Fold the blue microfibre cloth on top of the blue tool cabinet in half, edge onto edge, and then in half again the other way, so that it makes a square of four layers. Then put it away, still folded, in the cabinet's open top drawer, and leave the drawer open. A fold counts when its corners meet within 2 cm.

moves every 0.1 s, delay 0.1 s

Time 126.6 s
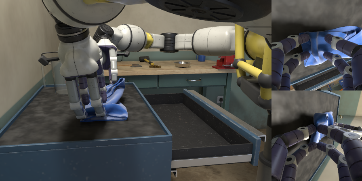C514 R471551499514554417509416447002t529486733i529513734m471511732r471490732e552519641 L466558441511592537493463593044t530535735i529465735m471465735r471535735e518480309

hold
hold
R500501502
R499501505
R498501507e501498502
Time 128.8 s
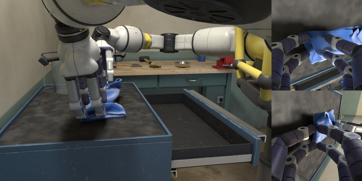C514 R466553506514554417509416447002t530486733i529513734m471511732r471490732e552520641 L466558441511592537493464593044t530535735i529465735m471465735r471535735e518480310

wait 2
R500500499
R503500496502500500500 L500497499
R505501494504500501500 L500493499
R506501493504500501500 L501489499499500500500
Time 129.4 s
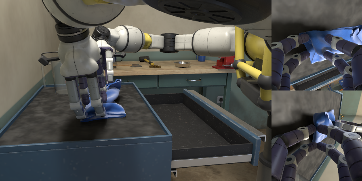C514 R466554505514555418509417445002t530486733i529513734m471511732r471490732e552519641 L466557441511592537493463593045t530535735i529464735m471465735r471535735e518480309

R505501495503500501500 L501487500498499501500
R503500497502500500500 L502485501495497503500i500502500
R502500497 L503485501492496504500i500503499
R502500496502500500500 L503484502490496505500
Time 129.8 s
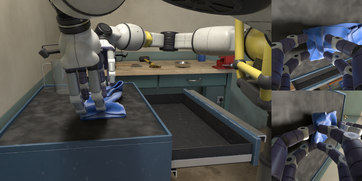C514 R468554503513559420509419442002t529486733i529513734m471511732r471490732e551517640 L466551441508594533491468594046t530535735i529463736m471465735r471535735e518475311

R502502496e499492499 L503484502489496506500
R502501496502500501500e497491498 L504483503487496507500
R503500497503500501500 L505483503487496508500e501464527
R503501498 L506487504486496509500e501464529
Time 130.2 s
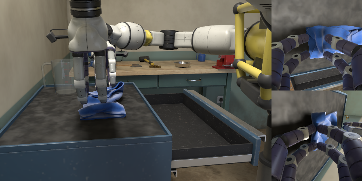C514 R469555502513561422510421440002t529486733i529513734m471511732r471490732e550514640 L467545441498598518487482597044t530535735i529465735m471465735r471535735e518463320

R501497497502500501500 L505486505487497509500e500464530
R502501498e497499497 L506493504488498507500
R500500498502500500500 L503496504490498506500
L502499501494499503500
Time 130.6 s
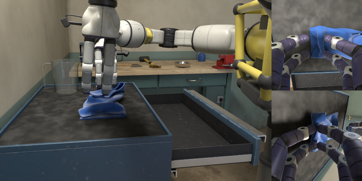C514 R470555501513564424510423437002t529486733i529513734m471511732r471490732e550512639 L469540442485599501484497599044t530535735i529465735m471465735r471535735e519452331

L501498501
hold
hold
hold
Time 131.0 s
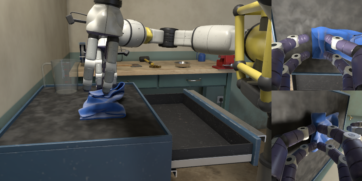C514 R470555501513564424510423437002t529486733i529513734m471511732r471490732e550512639 L469540442484599497483500599044t530535735i529465735m471465735r471535735e519450332

hold
hold
hold
hold
hold
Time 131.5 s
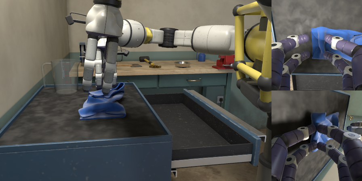C514 R470555501513564424510423437002t529486733i529513734m471511732r471490732e550512639 L469540442484599497483500599044t530535735i529465735m471465735r471535735e519450332

hold
L500501500
R499500500 L503504500505500499500
R498500499 L505509501510501498500
R497500498 L505513501513501497500
R497500499 L505515503515501496500
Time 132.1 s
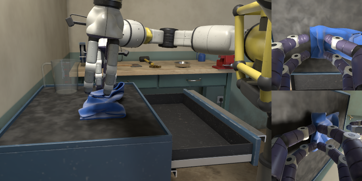C514 R469555500513564424510423437002t529486733i529513734m471511732r471490732e549512638 L470543443485599505484492598044t530535735i529465735m471465735r471535735e519456325

R496500501 L503515504515501496500
R496500500 L502515503515501496500
R497500499 L500514503514502497500
R497500499 L500513504513502497500
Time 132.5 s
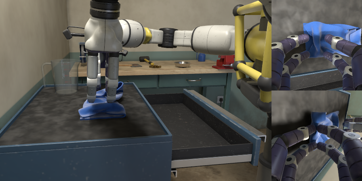C514 R468555500513564424510423437002t530486733i529513734m471511732r471490732e549512637 L472549445491596525484474595044t530535735i529465735m471465735r471535735e521468312

R497500499 L500513505510501498500e504519483
R497500499 L500515507507500498500e501512492
R498500500 L499513508e497508500
R498500500 L499511508501500500500
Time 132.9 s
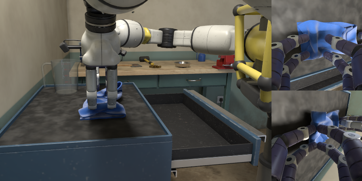C514 R466555500513564424510423437002t530486733i529513734m471511732r471490732e548512636 L472554448494593536485463592044t530535735i529465735m471465735r471535735e521474309

R498500500 L499508508
L499507507
R499500500 L499504504
hold
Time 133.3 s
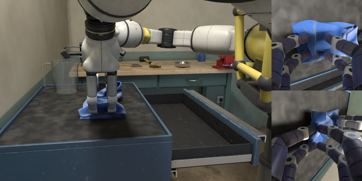C514 R466555500513564424510423437002t530486733i529513734m471511732r471490732e547512636 L471558451494593537485463592044t530535735i529465735m471465735r471535735e519475311

hold
hold
hold
hold
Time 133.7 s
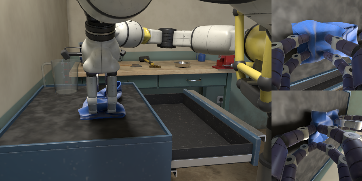C514 R466555500513564424510423437002t530486733i529513734m471511732r471490732e547512636 L471558452493593537485463592044t530535735i529465735m471465735r471535735e519475311

L500501500
L499502500
L499503500
L500503500m500499500
L501502498
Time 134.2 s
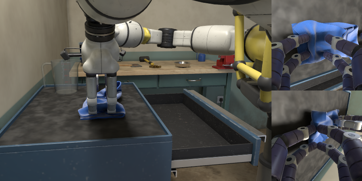C514 R466555500513564424510423437002t530486733i529513734m471511732r471490732e547512636 L471558451494593537485463592043t530535735i529466734m471466734r471535735e519475311

L501502496
L501502493i500499500m500498500
L501501491
L501501490i500497501
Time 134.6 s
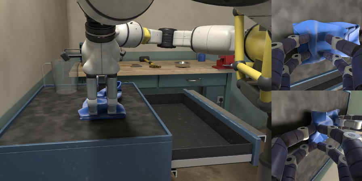C514 R466555500513564424510423437002t530486733i529513734m471511732r471490732e547512636 L472559449493593537485463592042t530535735i529467734m471467734r471535735e520476308

L502501489m500496501
L502501489
L502501489i500497501
L502501489
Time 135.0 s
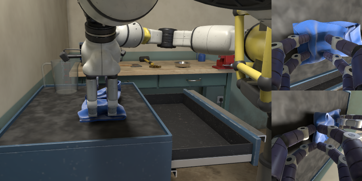C514 R466555500513564424510423437002t530486733i529513734m471511732r471490732e547512636 L472559445493593537485462591043t530535735i529466734m471466734r471535735e523477304

L501501490i500496501m500496501
L501501492e505499494
L501502493
L501501495
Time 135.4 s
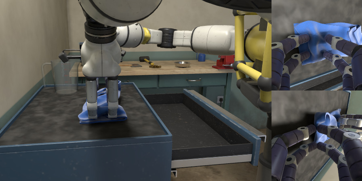C514 R466555500513564424510423437002t530486733i529513734m471511732r471490732e547512636 L473559441493593537485462591043t530535735i529466734m471466734r471535735e525478302

Li500496501m500496502
L500501498
hold
Li500496501
Li500496501
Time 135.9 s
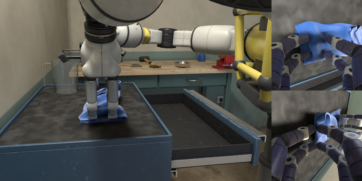C514 R466555500513564424510423437002t529486733i529513734m471511732r471490732e547512636 L473558440493593537485463592044t530535735i529465734m471465735r471535735e525478301

hold
L501502499
L501502497
L501502496i500496501m500498500
L501501495
L501501495
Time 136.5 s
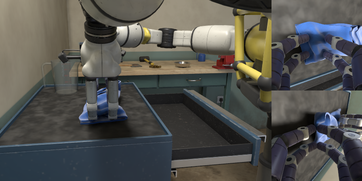C514 R466555500513564424510423437002t529486733i529513734m471511732r471490732e547512636 L473559439493593537485463592044t530535735i529465734m471464735r471535735e526478300

L501501496
L501501496m500499500
L500501497
Lm500499500
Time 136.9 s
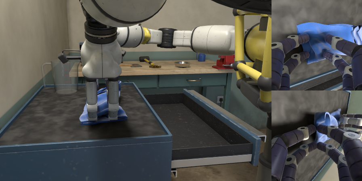C514 R466555500513564424510423437002t529486733i529513734m471511732r471490732e547512636 L474559438493593537485462592044t530535735i529465734m471464735r471535735e527479299

Lm500501500
Li500495501
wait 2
R500499496 L500499500
R501498492 L500496500
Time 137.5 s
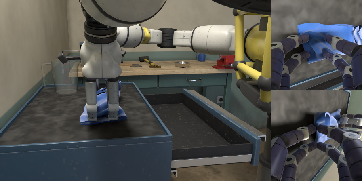C514 R466555500513564424510423437002t529486733i529513734m471511732r471490732e547512636 L474559437493593537485463592044t530535735i529465734m471465735r471535735e527479299

R502496492502500500500 L500491499
R501493493503500501500 L499486499499500500500i500497501
R501490493504500501500 L496482498497500499500i500500501
R502489492504500501500e495482492 L493481498495500499500i500503500e495482514
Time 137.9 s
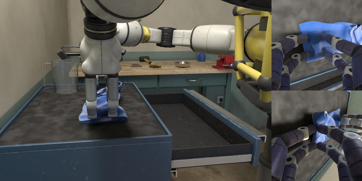C514 R466553496512566426511425435002t530486733i529513734m471511732r471490732e545509633 L473554437493593536485463592048t530535735i529461735m471465735r471535735e527476300

R502486490505500501500 L487479496491500498500i500504499
R503483488506500501500 L483478494489500498500
R502482486506500501500t500509497 L477482490489500499500
R502483483506500501500 L472488485489500499500
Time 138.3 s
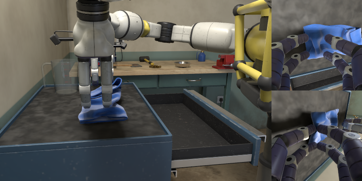C514 R467547492511572431511430429002t530486733i529513733m471511732r471490732e543500629 L468546434496597525484475595045t530535735i529464735m471465735r471535735e523468309

R503485482506500501500e492477483 L468492482490500499500
R503487483506500501500i500485494m500489496r500511495e493477483 L467494484492500499500
R503487480507500502500e492475479 L465494490492499500500
R504487475507500502500e491476476 L464495497491499500500
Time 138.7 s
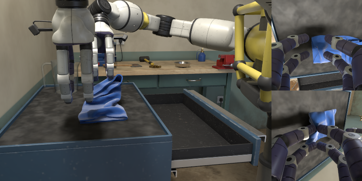C514 R468541485511578438512437423002t530486734i529513734m471511732r471490732e539491621 L455542427499599514484486598044t530535735i529465735m471465735r471535735e518465318

R505488471508500502500e490474471 L467496506491500501500
R505491471508500502500e490475469 L472498512492500501500
R505493473507500502500e492478472 L477499514494500502500
R504495478505500501500e494483477 L482499513495500502500
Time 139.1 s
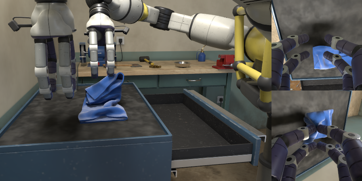C514 R470537474509584447514446417002t530485734i529513734m471511732r471490732e535481608 L442540429502600503484497599044t530535735i529465735m471465735r471535735e511463334

R502498488503500501500 L490499509
R501499496t500510496
hold
R500500500
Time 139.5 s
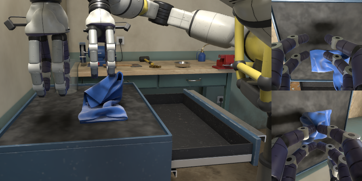C514 R471536470509587451514450414002t530485734i529513734m471511732r471490732e534478604 L438540432501600500484500599044t530535735i529465735m471465735r471535735e510462339

hold
hold
hold
hold
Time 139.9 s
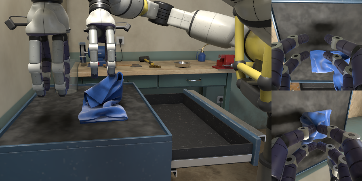C514 R471536470508586450514450415002t530485734i529513734m471511732r471490732e534478605 L438540432500600500484500599044t530535735i529465735m471465735r471535735e510462338

hold
Ri500485494
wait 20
Rm500488495
hold
hold
hold
hold
hold
hold
hold
hold
hold
R500500503499500500500 L506499499500494499500t500502500i500499500m500499500r500502500
R499501505498500499500 L513498498500488498500t500514500i500487500m500487500r500514500
R498501509496500499500 L519498497501483497500t500520500i500480500m500480500r500520500
R498501510496500499500 L522498496501480496500e509493488
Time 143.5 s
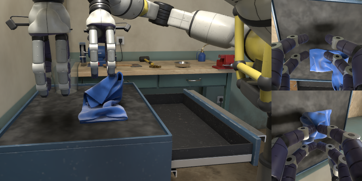C514 R470536471509586449514448416002t530486734i529513734m471511732r471490732e535480607 L442540431501600500473500596060t530543735i529458735m471458735r471542735e512460336

R498502511496500499500 L522499496502479496500e509493487
R499503511496500499500 L521498497502478496500e508496487
R499503511496500499500 L518500497503478495500e507499486
R498504511497500499500 L516502498504478494500e507500486
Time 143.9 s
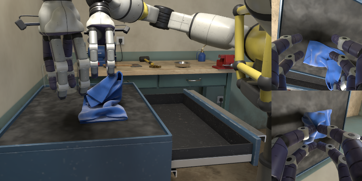C514 R470537475509582444513443419002t530486734i529513734m471511732r471490732e536485613 L451539430505600504443499582084t530555735i529445735m471445735r471555735e516458330

R498504510497500499500 L515502498504479494500
R499505510 L515503498504479495500
R499505511498500500500 L514504499504478496500
R498505511497500499500 L514505500505478496500
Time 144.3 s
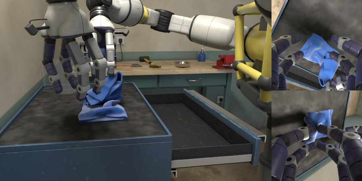C514 R469539480510580441513440421002t530486734i529513734m471511732r471490732e538489618 L458540430508599512420500560085t530555735i529445735m471445735r471555735e519458323

R498506511497500499500 L515505500506479496500
R498506511497500499500 L515505501506479497500
R499505509497499499500e505508510 L517505502506480498500e516501476
R500505509497499499500r500512495 L518506503507481499500e517500477
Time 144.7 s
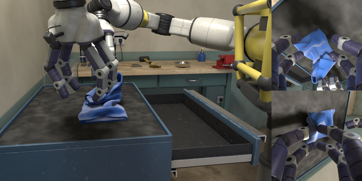C514 R468541484510577437512436424002t530486734i529513734m471511732r471490732e540493623 L464543431506597521405500531085t530555735i529445735m471445735r471555735e525459313

R499507509497500499500 L518507504507481499500
R499507508497500499500 L516508505506483499500
R499506508497500499500 L514510507506484499500
R499506508497500499500 L512511509506485499500
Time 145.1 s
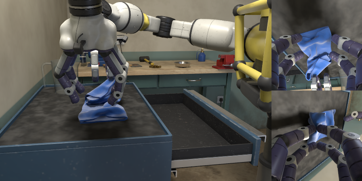C514 R468543487511574434512433427002t530486734i529513734m471511732r471490733e541497626 L471546433500595530400499503085t530555735i529445735m471445735r471555735e531459305

R500507507497500500500 L509516509505486499500
R500507506497500500500 L505519509504489499500
R500506505 L502520509503493499500
R500505504499500499500 L502518507502496500500
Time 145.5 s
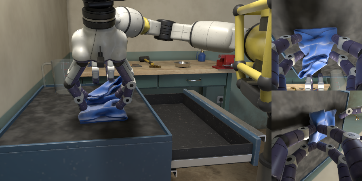C514 R468546490511571431512430430002t530486734i529513734m471511732r471490733e543502629 L474552437494593536401500483085t530555735i529445735m471445735r471555735e532461303

R500503502 L501515504501498500500e498500503
R500502502 L500511503501498500500e499499502
R500501501 L500505502
L500502500
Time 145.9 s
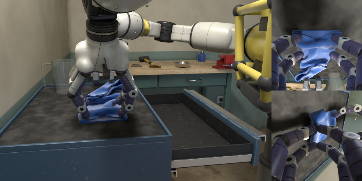C514 R468547491512571430511429430002t530486734i529513734m471511732r471490733e543503630 L474558439493593537402500479085t530555735i529445735m471445735r471555735e531461304

hold
hold
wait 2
R500501500 L500503500t500501500
R500502500 L500505500
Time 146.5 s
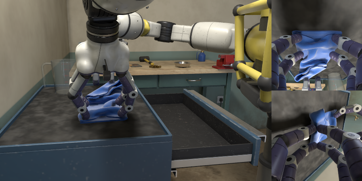C514 R468547491512571430511429430002t530486734i529513734m471511732r471490733e543503630 L474558439493593537402500479085t530555735i529445735m471445735r471555735e531461304

R500505500 L500505499
R500507500 L500503496500501500500
R501508500e502503503 L501503493t500501500
R501509500499500500500e502502503 L502503491500502500500
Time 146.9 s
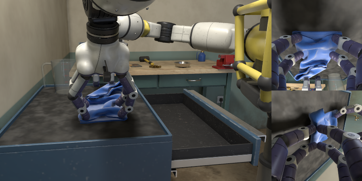C514 R468549491512571430511429430002t530486734i529513734m471511732r471490733e544504630 L474559439493593536402500480085t529555735i529445735m471445735r471555735e531462303

R501509500 L503503490
R501512500500500500500 L502504488500502500500
R500511500 L502503487500502500500i500499500
R501511500 L502503488500502500500
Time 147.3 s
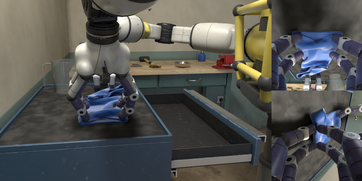C514 R469554491512570430511429431002t530486734i529513734m471511732r471490733e544506631 L475559434494593537402500483085t529556735i529445734m471445735r471555735e534464299

R501511501 L502503489500502500500
R501510501 L502503490500502500500
R500506500 L502503493t500499500
L501503497499501500500
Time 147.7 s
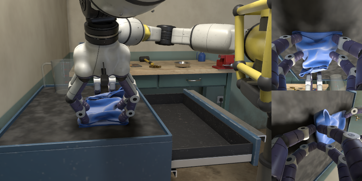C514 R469558491512570430511429431002t530486734i529513734m471511732r471490733e544508632 L476559430494593537401500485085t529556735i529445734m471445735r471555735e536466296

hold
Li500499501
R500501500
hold
